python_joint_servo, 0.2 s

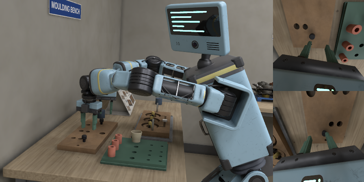R joints 131 17 -114 66 -69 78 125, 621 -133 81, 0 0 -100, 99 16 0, 46. L joints 132 18 -115 63 -67 79 115, 635 158 86, 0 -1 -100, -97 24 0, 46. Torso joints 406. Base. Camera 281 1403 519, 11 -98 -19, -99 -12 6
right.servo_j([2.286, 0.300, -1.988, 1.159, -1.206, 1.362, 2.185])
right.gripper.move(0.046)
left.servo_j([2.295, 0.321, -2.015, 1.098, -1.173, 1.370, 2.015])
left.gripper.move(0.046)
torso.move(0.406)
base.move(0.000, 0.000, 0.000)

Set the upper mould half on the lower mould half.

right.servo_j([2.295, 0.306, -1.989, 1.182, -1.209, 1.359, 2.200])
left.servo_j([2.304, 0.334, -2.015, 1.126, -1.175, 1.365, 2.028])
base.move(0.025, -0.006, -0.005)
